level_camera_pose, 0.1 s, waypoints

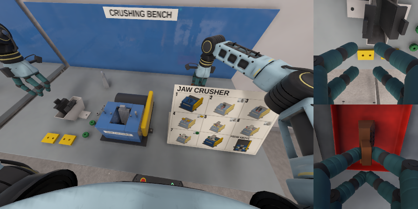R 231 416 456, 0 100 0, 13 0 99, 5, tips 19 -10 129, 19 11 131, -19 5 130, -19 -4 130. L -532 342 338, -2 98 -18, 99 0 -14, 19, tips 19 18 131, 19 -18 131, -19 -17 131, -19 18 131. Camera 545, 0 80 60, 100 0 0
R558604364500600500513500599005t500500500i500500500m500500500r500500500 L367586334498598482599500486019t500500500i500500500m500500500r500500500

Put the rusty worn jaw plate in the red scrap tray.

R557605363500600500513500599000t500528483i500455459m500460463r500540462 L367585334497598482599500486019t500501500r500499500
